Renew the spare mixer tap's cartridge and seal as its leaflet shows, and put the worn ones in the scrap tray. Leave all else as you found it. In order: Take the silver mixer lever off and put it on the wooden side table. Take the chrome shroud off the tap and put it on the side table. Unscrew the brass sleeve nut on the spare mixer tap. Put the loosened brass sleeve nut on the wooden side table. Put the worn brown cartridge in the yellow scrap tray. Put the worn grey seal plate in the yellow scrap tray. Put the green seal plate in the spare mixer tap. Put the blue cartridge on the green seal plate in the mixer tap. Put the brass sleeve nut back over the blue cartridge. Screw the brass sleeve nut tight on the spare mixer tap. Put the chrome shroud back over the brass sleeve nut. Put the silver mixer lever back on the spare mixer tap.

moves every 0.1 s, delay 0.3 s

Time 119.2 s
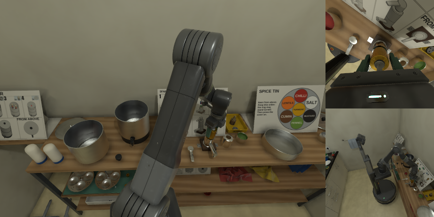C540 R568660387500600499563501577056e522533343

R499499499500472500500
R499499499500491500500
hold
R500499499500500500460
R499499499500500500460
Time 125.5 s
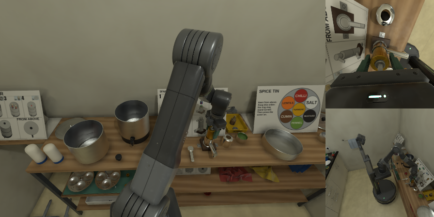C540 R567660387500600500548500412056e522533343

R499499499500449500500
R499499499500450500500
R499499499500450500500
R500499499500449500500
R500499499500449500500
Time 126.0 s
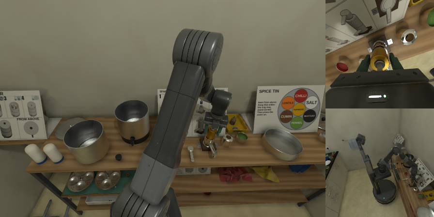C540 R567660386500600500600500491056e522533343

R499500499500450500500
R499500499500450500500
R499499499501449500500
R499499499501449500500
R499499499500453499500
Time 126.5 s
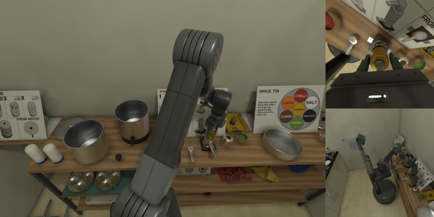C540 R567660386500600499563501577056e522534343

R500499499500472499500
R500499499500491500500
hold
R499499500500500500460
R499499500500500500460
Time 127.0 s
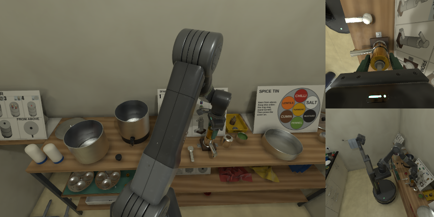C540 R568660386500600500494500600056e522533343

R499499499500500500460
hold
R499499499500500500460
R499499499500500500490
R499499499500504500490
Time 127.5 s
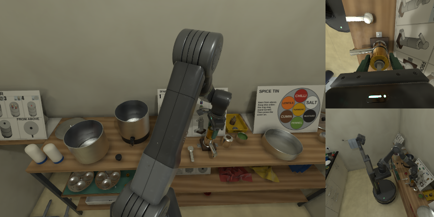C540 R568660387500600500494500600046e522533343

R499500499500522500490
R499500499500541500500
R499500499500549500500
R499500499500550500500
R499500499500551500500
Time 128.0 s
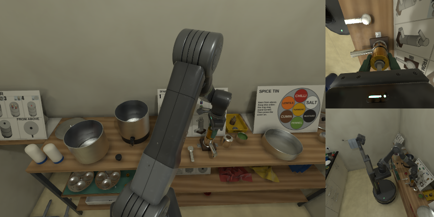C540 R568660387500600500517500599046e522533343

R499500499500551500500
R499500499500550500500
R499500499500550500500
R500500499500551500500
R500500499500551500500
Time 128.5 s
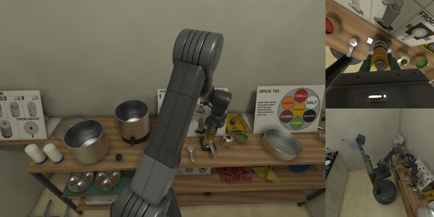C540 R567660387500600500591500541046e522533343

R500500499500550500500
R500500499500550500500
R500500499500551500500
R500500499500551500500
R500500499500550500500
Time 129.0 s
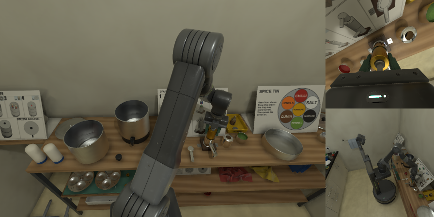C540 R568660387500600500585500448046e522533343

R500500499500550500500
R500500499500551500500
R500500499500551500500
R500500499500551500500
R500500499500550500500
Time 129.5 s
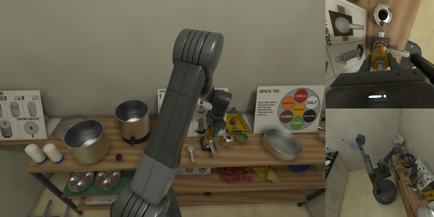C540 R568660387500600500505500400046e522533343

R500500499500550500500
R500500499500551500500
R500500499500551500500
R500500499500550500500
R500500499500550500500
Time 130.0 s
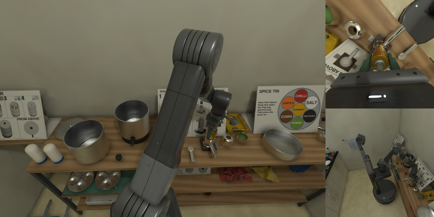C540 R568660387500600500426500433046e522533343

R499500499500547500500
R499500499500529500500
R499499499500510500500
hold
hold
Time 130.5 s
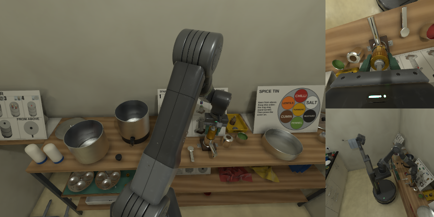C540 R568660387500600500403500526046e522534343

R500499499500500500514
R500499499500500500510
hold
hold
R499500499500496500500
R499500499500478500500
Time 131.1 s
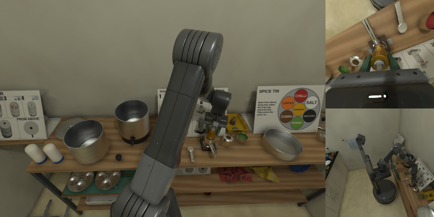C540 R568660387500600500405500530056e522533343

R499499499500459500500
R499499499500451500500
R499499499500450500500
R499499499500450500500
R499499499500449500500
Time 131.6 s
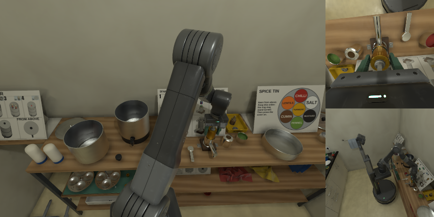C540 R568660387500600500402500478056e522534343

R499499499500449500500
R500499499500450500500
R500499499500450500500
R499500499500449500500
R499500499500449500500
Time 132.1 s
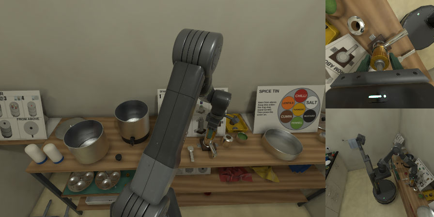C540 R568660386500600500463500407056e522533343

R499499499500450500500
R499499499500450500500
R499499499500450500500
R500499499500449500500
R500499499500449500500
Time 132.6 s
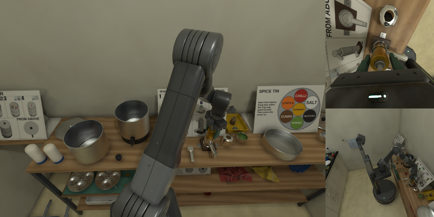C540 R567660386500600500548500412056e522533343

R499499499500450500500
R499499500500450500500
R499499500500449500500
R499500499500449499500
R499500499500450499500
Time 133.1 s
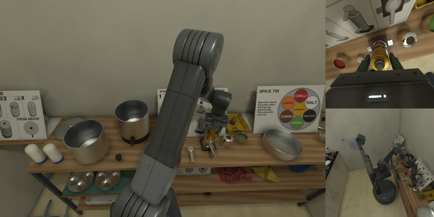C540 R568660387500600500600500501056e522533343

R499499499500450500500
R500499499500450500500
R500499499500450500500
R499499499500449500500
R499499499500453500500
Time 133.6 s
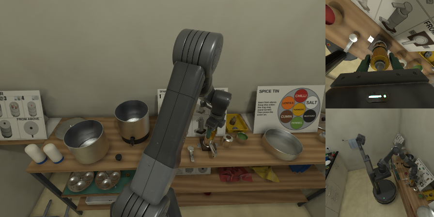C540 R568660387500600500556500583056e522534343

R499499499500471500500
hold
hold
R500499499500500500460
R500499499500500500460
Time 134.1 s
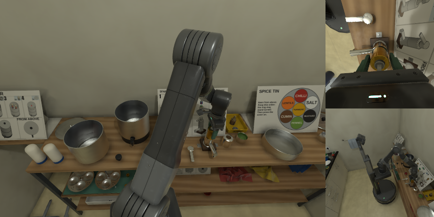C540 R567660387500600499494501600056e522534343

R499500499501500500460
hold
R499499499500500500460
R499499499500500500490
R499499499500504500490
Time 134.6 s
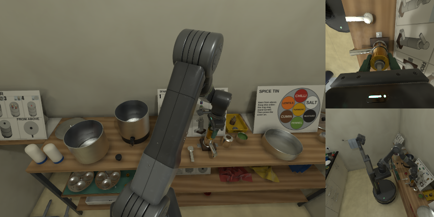C540 R568660387500600500494500600046e522534343

R499499499500523500490
R499499499500542500500
R499499499500550500500
R499499499500551500500
R499499499500552500500
R499499499500552500500
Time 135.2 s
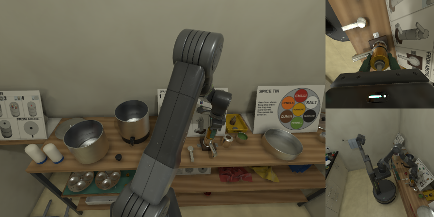C540 R567661387500600500537500593046e522534343

R499499499500552500500
R499499499500552500500
R499499499500552500500
R500499499500552500500
R500499499500552500500
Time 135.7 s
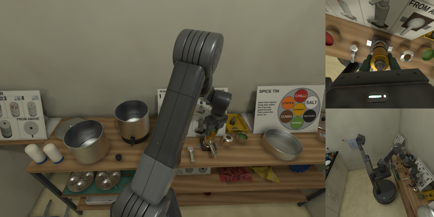C540 R567661386500600500598500519046e522533343

R500499499500552500500
R500499499500552500500
R500499499500552500500
R500499499500552500500
R500499499500552500500
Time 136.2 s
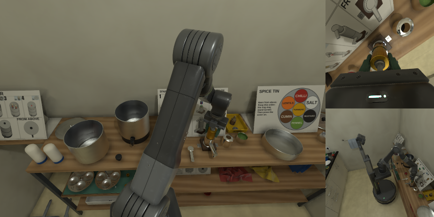C540 R568661386500600500569500428046e522534343

R500499499500552500500
R500499499500549500500
R500499499500531500500
R499499499500511500500
R499499499500504500500
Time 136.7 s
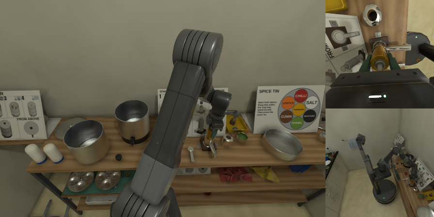C540 R568661387500600500479500402047e522534343

hold
R499499499500503500526
hold
hold
hold
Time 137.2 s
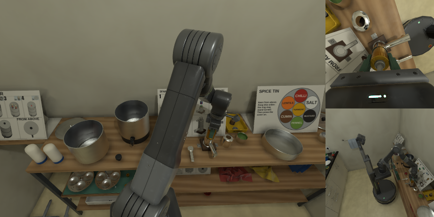C540 R568661386500600500463500407046e522534343

hold
hold
hold
hold
R499488499500495500500
R501478499500487500500
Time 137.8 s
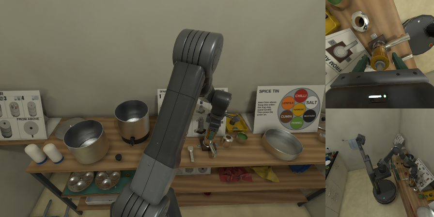C540 R568661386500600500461500408072e522534343

R508481500500475500500
R517491501500464500500
R522499501500458500500
R523502501500455500500
R523504502500454500500
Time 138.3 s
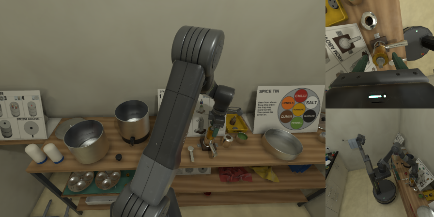C540 R572654387500600500496500400072e522532341

R523505501500455500500
R522506501500455500500
R522508501501455499500
R521510501501454499500
R520512500500456500500
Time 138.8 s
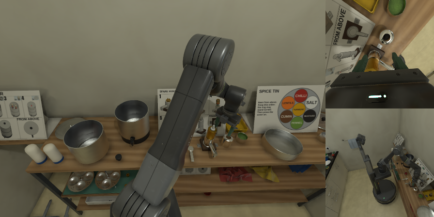C540 R585657388499600499574500433072e530538343

R516517500500464500500
R511520500500474499500
R506515500500486499500
R501507500
R499502499
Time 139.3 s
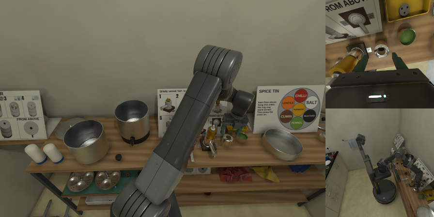C540 R594665389500600500600500499072e538546347

R499500499500500500500
hold
hold
hold
R499516499
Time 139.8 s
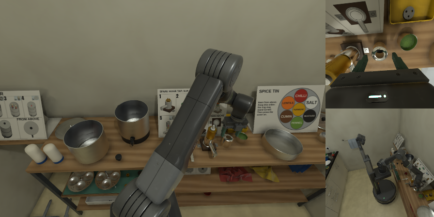C540 R595667389500600500600500503072e539547348

R499532499
R500532499
R500522499
R499511499
hold
hold
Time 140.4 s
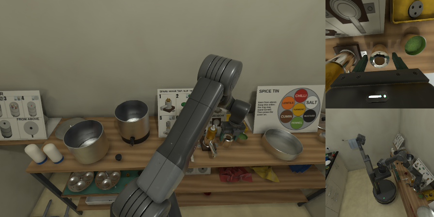C540 R595679389500600499600500503072e543554352

R499499499500500500460
R499499499500500500460
R499499499500500500460
hold
R500499499
R500499499501500500460
R499499499501500500490
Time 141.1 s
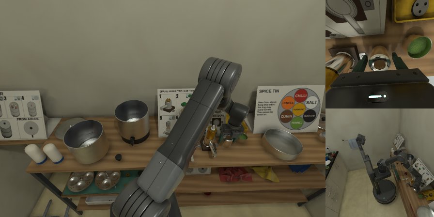C540 R595681389500600499600500503068e543555352

R499499499500500500490
R499499499500500500490
hold
hold
hold
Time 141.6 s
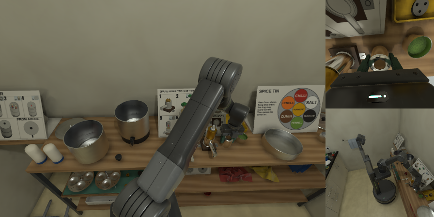C540 R595681389500600500600500503054e543555352

hold
R500484500
R499468500
R497456499
R495451498
R493448498
R490448499
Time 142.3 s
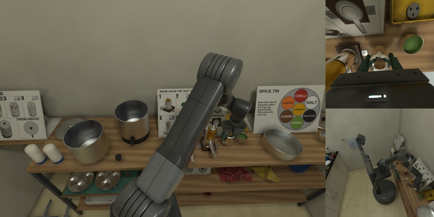C540 R595669389500600500600500503054e539548348

R484450498
R478453497
R471458497
R464464497
R461474497
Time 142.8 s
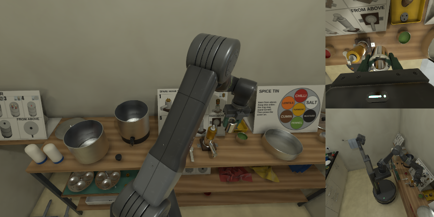C540 R587642388500600500600500503054e528532338

R462485496
R473502497
R485515498
R494516499
R497509499
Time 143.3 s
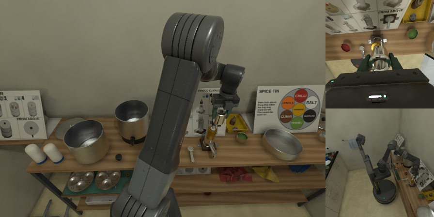C540 R570630387500600500600500503054e516523330

hold
hold
hold
R500509500
R500518500
R499519500
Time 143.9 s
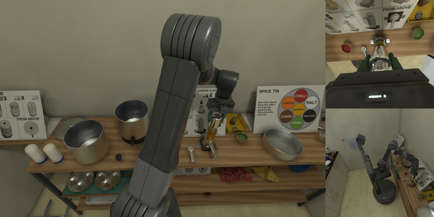C540 R567636387500600500600500503054e515524332

R499515499
R499511498
R499507499
R499503499
hold
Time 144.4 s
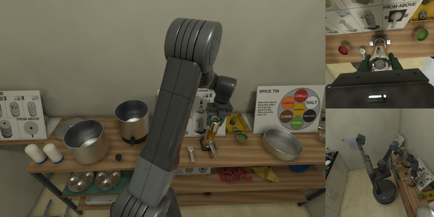C540 R567644387500600500600500503054e518527336

hold
R500511499
R500524499
R499529500
R499526499
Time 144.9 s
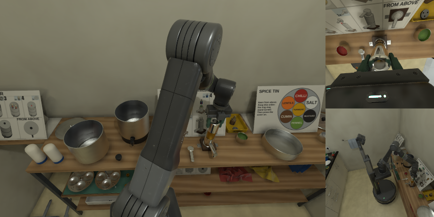C540 R567646387500600500600500503054e518527336

R499519499500500499500
R499511499
R499504499
hold
hold
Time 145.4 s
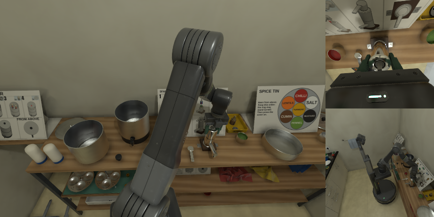C540 R567660387500600500600500503054e522533343

R499500499
R499498499
R499497499
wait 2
R499498499
R499499499500500500518
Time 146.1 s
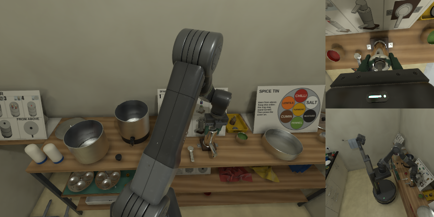C540 R567660387500600500600500503054e522533343

hold
hold
R500500499
R500500499
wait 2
R499485499500500500484
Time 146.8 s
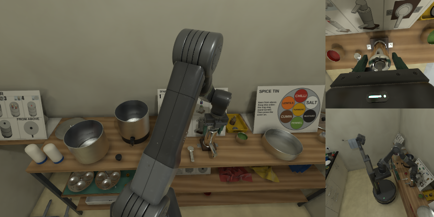C540 R568660387500600500600500503072e522533343

R498469499
R495457498
R489453496
R478457491
R469468487500501500500
R463484486
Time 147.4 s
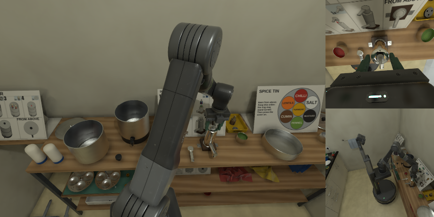C540 R566646386500600500600500503056e515526334

R462501486
R468520488
R475534490
R482543493
R487548495500501500500
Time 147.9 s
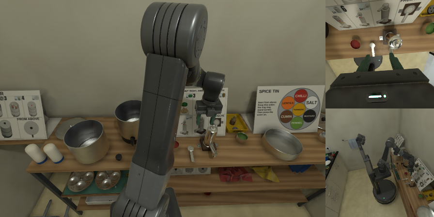C540 R550636381500600500600500502056e506518325

R492550497
R495549498
R497544498
R498537498
R499524499
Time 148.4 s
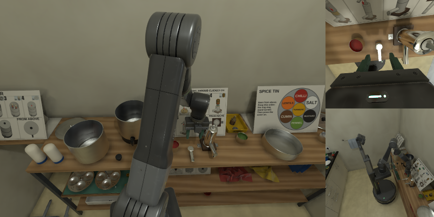C540 R541663377500600499600500502056e509528341

R499510499
R499502499
R500500499
R500500499
hold
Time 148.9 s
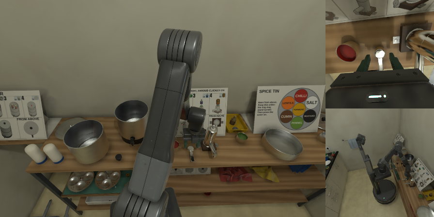C540 R540677377500600499600500502056e512535350

hold
R499510499
R499520499
R500520499
R500514499
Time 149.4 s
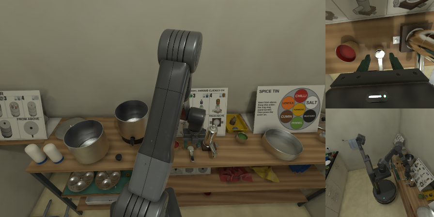C540 R541679377500600500600500502056e513536351

R499507499
hold
hold
R500499499500500500460
R500499499500500500460
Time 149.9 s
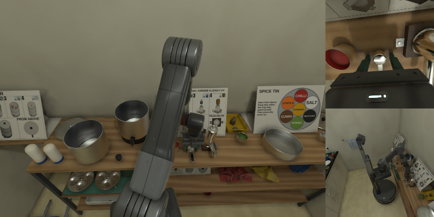C540 R540686377500600500600500502056e515541356

R499499499500500500460
R499499499501500500460
R499499499501500500464
hold
hold
hold
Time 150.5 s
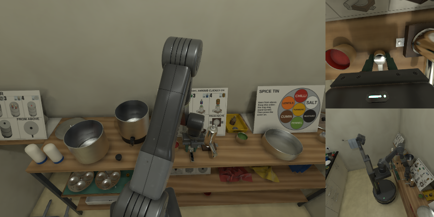C540 R540686377500600500600500502035e515541356

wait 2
R500486499
R500471499
R501458499
R502452500499499500500
R505450501
R509450503500499500500
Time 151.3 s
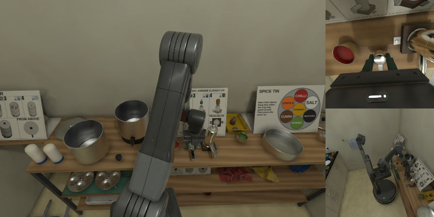C540 R541675377500600500600500502035e512533348

R513452505
R518455506500499500500
R526460509
R533466511500499500500
R537475512
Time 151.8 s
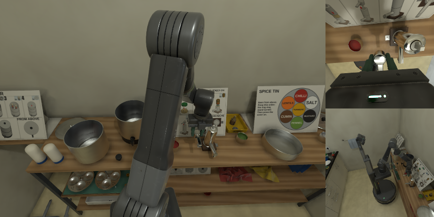C540 R547648379500600500600500504035e507521331

R537484513
R528497510
R516508505
R506510502
R500507500
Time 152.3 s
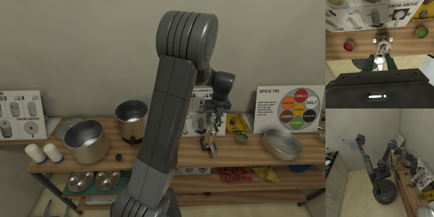C540 R566637386499600500600501504035e514524331

hold
hold
R499499499500499500500
hold
hold
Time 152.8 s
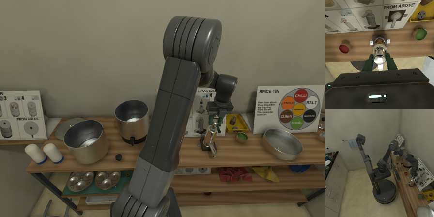C540 R567641386500600500600500504035e516525333

R500505499
R500509499500501500500
R499506499
R499501499
hold
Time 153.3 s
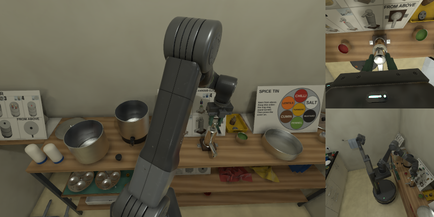C540 R568643386500600500600500505035e517526335

hold
R499504499
R499508499
R499508499
R499506499
R499503499
